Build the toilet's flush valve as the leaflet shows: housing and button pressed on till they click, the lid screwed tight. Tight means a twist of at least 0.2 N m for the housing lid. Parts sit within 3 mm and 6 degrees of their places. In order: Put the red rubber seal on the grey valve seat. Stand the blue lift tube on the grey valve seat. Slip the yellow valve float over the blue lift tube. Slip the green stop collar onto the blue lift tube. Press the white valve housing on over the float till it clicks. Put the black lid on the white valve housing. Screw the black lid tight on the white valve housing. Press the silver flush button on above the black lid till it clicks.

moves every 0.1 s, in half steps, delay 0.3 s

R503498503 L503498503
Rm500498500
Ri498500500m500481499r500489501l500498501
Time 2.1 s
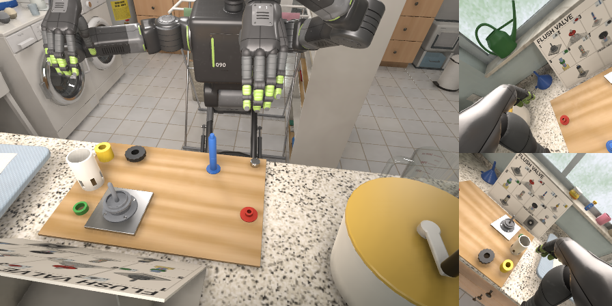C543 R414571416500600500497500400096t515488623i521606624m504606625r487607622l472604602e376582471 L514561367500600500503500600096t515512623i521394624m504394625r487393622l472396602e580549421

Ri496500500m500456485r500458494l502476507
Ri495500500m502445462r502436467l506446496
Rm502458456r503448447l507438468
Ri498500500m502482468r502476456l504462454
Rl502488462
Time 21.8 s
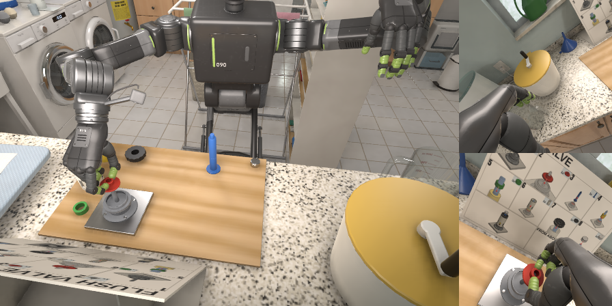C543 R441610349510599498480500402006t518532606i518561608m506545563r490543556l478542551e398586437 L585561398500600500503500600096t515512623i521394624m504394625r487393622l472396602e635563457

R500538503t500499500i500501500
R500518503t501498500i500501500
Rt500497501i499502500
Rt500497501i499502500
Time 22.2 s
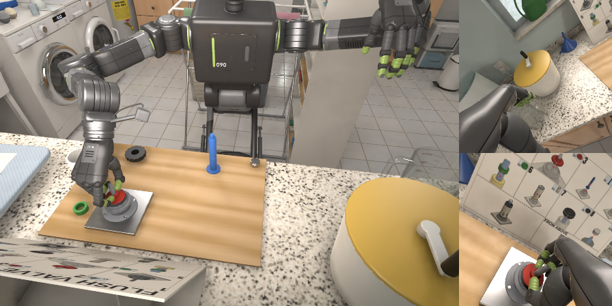C543 R441622349510599498480500402006t517532606i518561609m506545563r490543556l478542551e397591438 L585561398500600500503500600096t515512623i521394624m504394625r487393622l472396602e635563457

Rt500494501i499507499m500500502r500499501l500499501
Rt499493501i499507499m500499506r500499502
Rt499493501i499507499r500498506l501498505
Rt499494500m500500506r500499504l501499503
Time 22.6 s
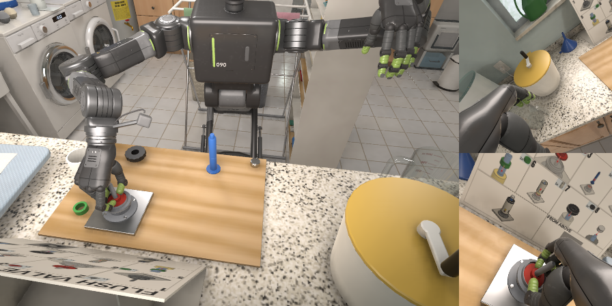C543 R441624349510599498480500402009t518530607i518563609m506545563r490543556l478542551e397592439 L585561398500600500503500600096t515512623i521394624m504394625r487393622l472396602e635563457

R500494503t499494500i500502500m500500506r500498507l501499506
R498482504t500498500m500500505r500499506l500499505
R498462504t500502500i501497500m500500502r500499503l500499503
R499442501t501507499i501494499m500500497r500501498l500500498
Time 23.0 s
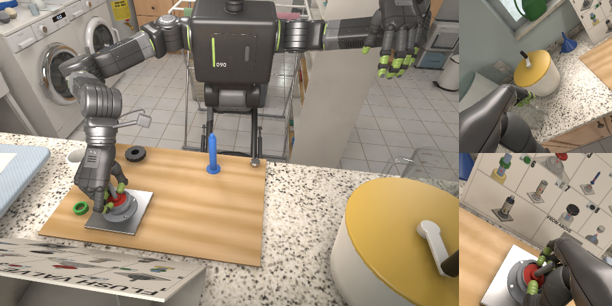C543 R441624348510599498480500402016t517526606i517570607m506544569r490541560l478540554e397592439 L585561398500600500503500600096t515512623i521394624m504394625r487393622l472396602e635563457

R501430501t501507498i501494498r500500497l501501497
R501424501t500499501i500500501m500500502r500500502l501500502
R500430503r500500502l500500502
R499446501i499503502r500500502
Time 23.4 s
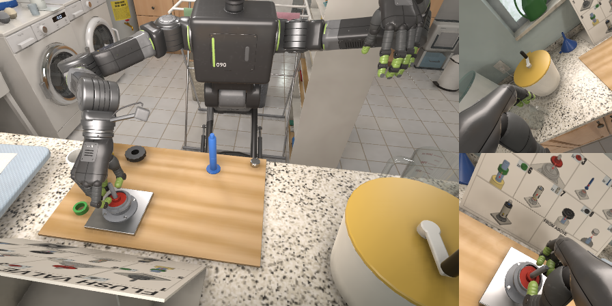C543 R440619349510599498480500402014t517526606i518568607m506544573r490540564l478539558e397590438 L585561398500600500503500600096t515512623i521394624m504394625r487393622l472396602e635563457

R499466501r500500501l500500501
hold
hold
hold
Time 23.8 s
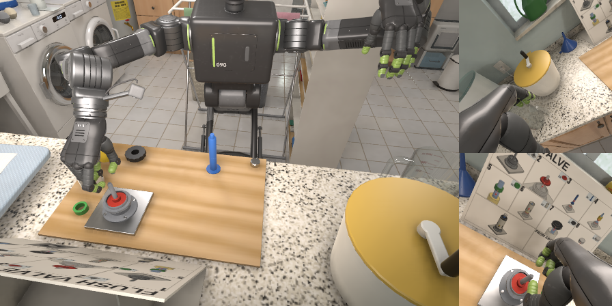C543 R441606349510599498480500402014t517526607i518567608m506544574r490540565l479539559e399584437 L586561398500600500503500600096t515512623i521394624m504394625r487393622l472396602e635563457

hold
Rt500498503i500504505m500500503
Rt501488513i499515514m499503520
Rt501478517i501529516m498525542
Rt499470513i507531510m500548545
